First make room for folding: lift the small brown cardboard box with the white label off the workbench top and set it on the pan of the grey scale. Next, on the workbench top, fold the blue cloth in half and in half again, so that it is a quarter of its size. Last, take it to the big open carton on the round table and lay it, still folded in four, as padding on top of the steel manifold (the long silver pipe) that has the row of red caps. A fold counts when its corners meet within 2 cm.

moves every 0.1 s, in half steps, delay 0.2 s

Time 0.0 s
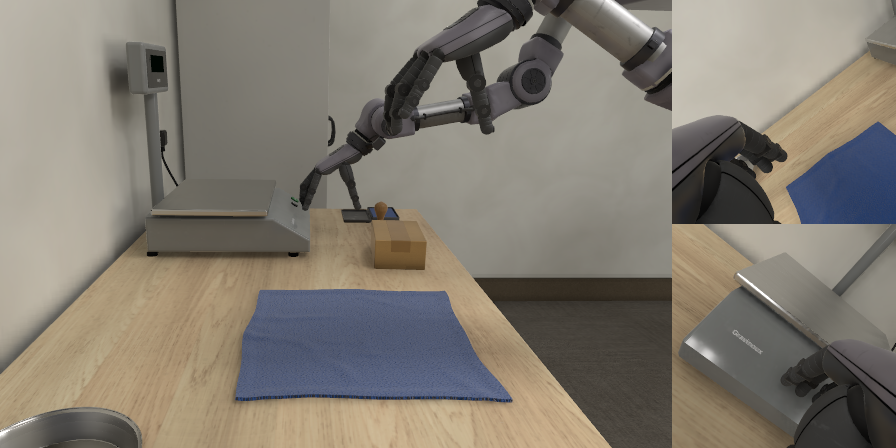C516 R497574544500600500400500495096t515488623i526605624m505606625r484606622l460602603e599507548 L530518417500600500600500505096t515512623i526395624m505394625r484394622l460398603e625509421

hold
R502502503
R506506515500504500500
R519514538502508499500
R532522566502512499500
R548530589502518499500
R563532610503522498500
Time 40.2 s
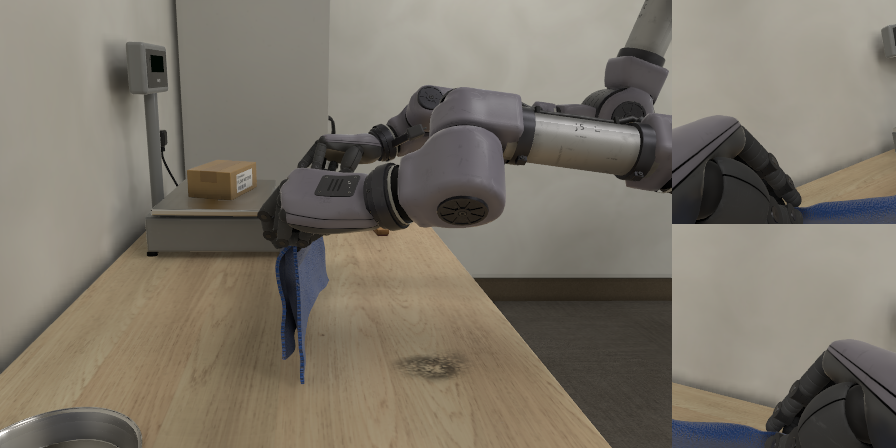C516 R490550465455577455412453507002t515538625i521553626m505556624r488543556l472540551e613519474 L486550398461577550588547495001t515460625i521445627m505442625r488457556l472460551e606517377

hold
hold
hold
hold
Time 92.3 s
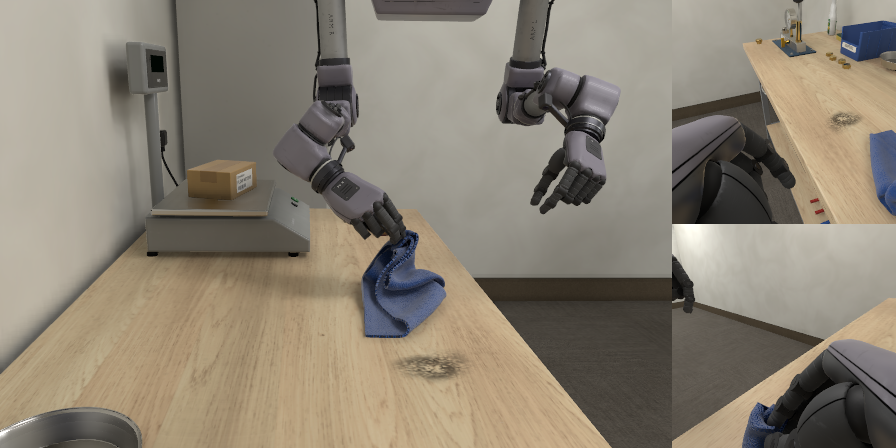C516 R525571473558579518545487411001t516539624i521556626m505552624r488543556l472540551e499522563 L588555472450587503496494600024t515481624i523426626m505457575r489460566l473462560e607518576

R512536513500496500500
R504514505
R500502500
hold
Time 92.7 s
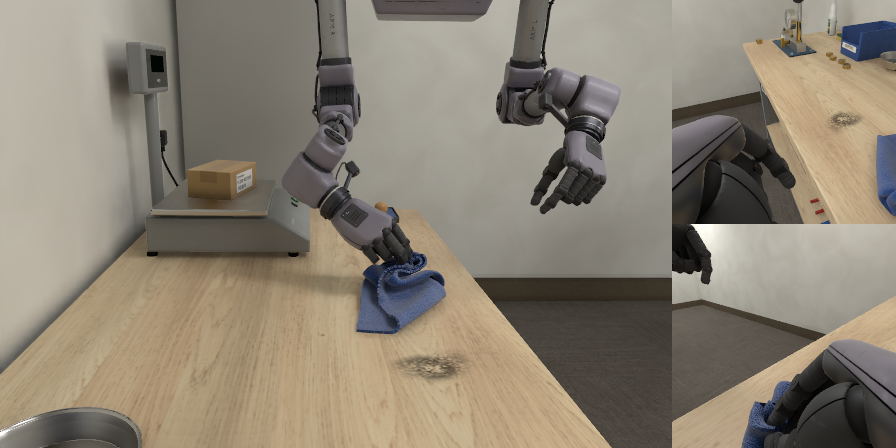C516 R529582477559578521549487414000t516539624i521556626m505552624r488543556l472540551e500522562 L588555472450587503496494600024t515481624i523426626m505457575r489460566l473462560e607518576

hold
Rt500504498i500499498m500504500r500499502l500499502
Rt499491501i501510500m500514502r500499505l500499504
Rt499481501i502517500m500521502r500497507l501498508
Rt499480501i502517500m500520502r500499506
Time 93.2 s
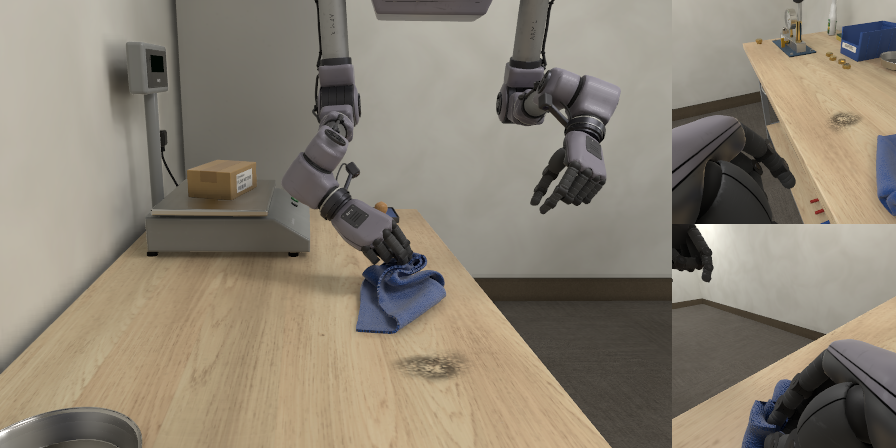C516 R529582477558579521549487414002t516539623i521558625m505554623r488543557l472539552e500521562 L588555472450587503496494600024t515481624i523426626m505457575r489460566l473462560e607518576

Ri501510500m500516501r500499505
Rt500495500i500503500m500511500r500499504l500500502
Rt500499500
hold
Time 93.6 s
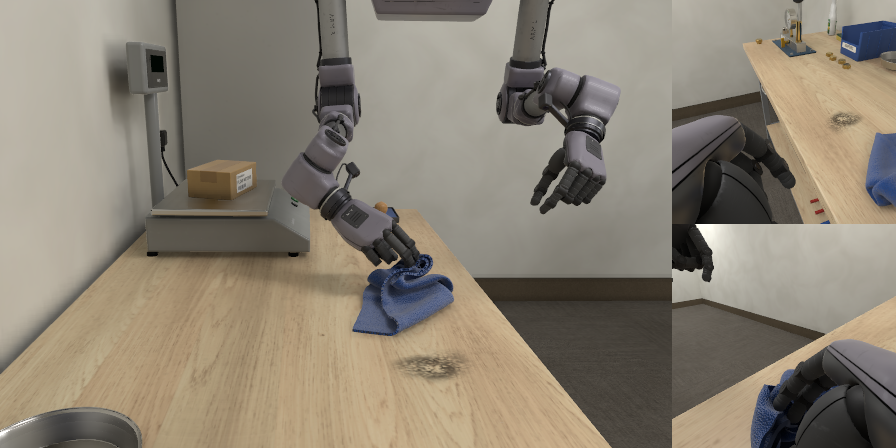C516 R529582477558579521549487414041t515519624i523575625m505575625r489541564l473538559e500521562 L588555472450587503496494600024t515481624i523426626m505457575r489460566l473462560e607518576

hold
Rm500500501
Rm500499501
Rm500498501
R498494501m500498500
R490468503m500498500
R480438503m500498500
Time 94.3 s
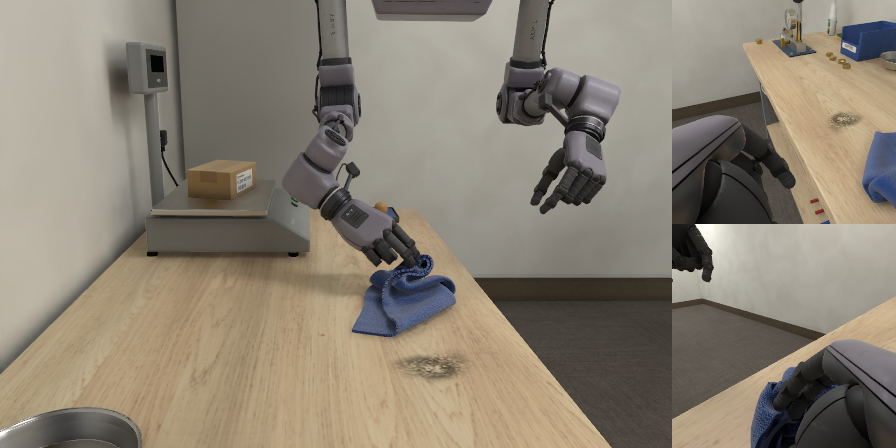C516 R529582477558579521549487414043t515519624i523575625m505578626r489540566l473538560e500521562 L588555472450587503496494600024t515481624i523426626m505457575r489460566l473462560e607518576

R472422496
R468424487m500499500
R464430469500502500500
R463438455500506500500
